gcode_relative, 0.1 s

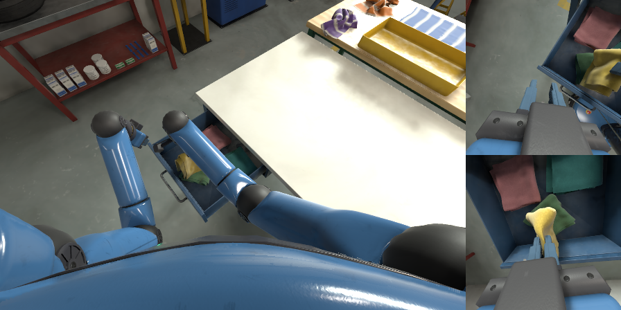R 495 165 827, 14 0 -99, -78 -62 -11, 10. L 511 336 891, 39 6 -92, -45 -86 -25, 28. Base. Head 0 62. Camera 95 0 1544, 47 0 -88, 0 -100 0

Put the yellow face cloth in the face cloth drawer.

T1 G91 G1 X-0.1 Y-2.2 Z-6.3 A0.0 B0.1 C-0.6 S5.7
